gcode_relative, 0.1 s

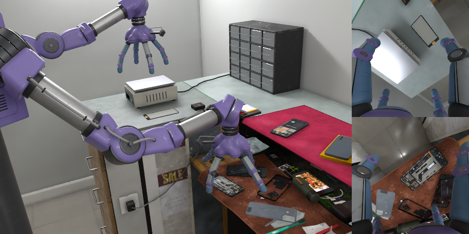R 599 -557 69, 1 -1 -100, 97 -23 1, 195, tips 0 -110 178, 144 0 160, 0 109 179, -146 0 158. L 737 -24 401, 0 0 -100, -46 -89 0, 195, tips 0 110 179, 110 0 179, 0 -110 179, -110 0 179. Camera -312 -1101 763, 70 60 -39, 63 -77 -8

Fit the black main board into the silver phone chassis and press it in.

T1 G91 G1 X-0.3 Y0.2 Z3.8
